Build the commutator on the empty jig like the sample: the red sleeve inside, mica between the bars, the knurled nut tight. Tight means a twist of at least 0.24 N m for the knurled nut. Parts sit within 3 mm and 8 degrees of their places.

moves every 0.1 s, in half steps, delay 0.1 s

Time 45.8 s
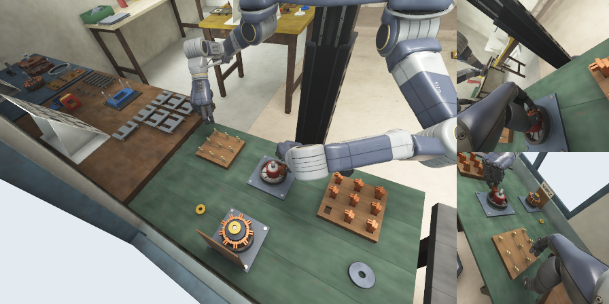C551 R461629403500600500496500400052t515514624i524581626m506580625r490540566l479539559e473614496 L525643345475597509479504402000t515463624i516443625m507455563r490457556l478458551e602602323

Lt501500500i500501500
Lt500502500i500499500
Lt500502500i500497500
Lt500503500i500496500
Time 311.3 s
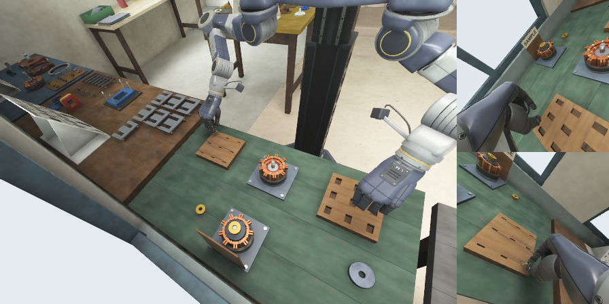C551 R460648403495600493438492422000t515540624i516553626m507544564r490542558l479541552e466586505 L562628306500600500584500554005t515467624i516439625m507456574r490460566l478461560e650609345

R503494501
R500488500e488480497
R500480500e481462495
R502470495500494500500e475444491
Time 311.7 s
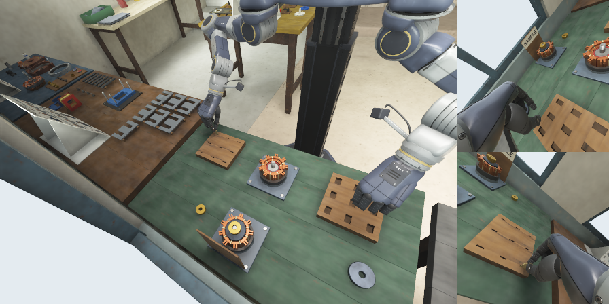C551 R460646403495600494438492422000t515540624i516553626m507544564r490542558l479541552e468590505 L562628306500600500584500554005t515467624i516439625m507456574r490460566l478461560e650609345

R504462485500486500500e468428485
R504464474500476500500
R507474465498468501500
R507482460498464501500
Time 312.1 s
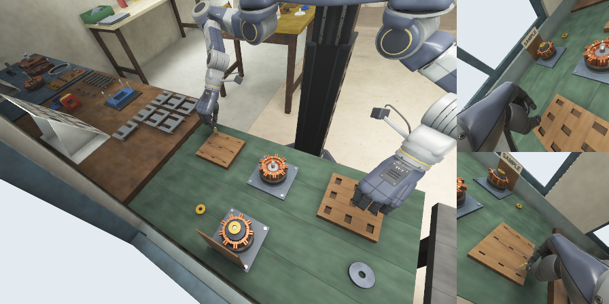C551 R461639398495600493450492414000t515540624i516553626m507544564r490542558l479541552e462576502 L562628306500600500584500554005t515467624i516439625m507456574r490460566l478461560e650608345

R508484462500464500500
R508486462500464500500
R510488461499462498500
R513488464499462498500e481444451
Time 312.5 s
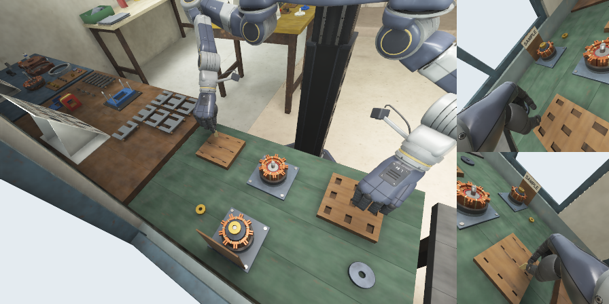C551 R463636389498600492476492403000t515540624i516553626m507544564r490542558l479541552e455563493 L562628306500600500584500554005t515467624i516439625m507456574r490460566l478461560e650608345

R516488465498464501500e482470458
R519490464497464499500e480510467
R523492466499464498500e477534473
R525492467499464498500
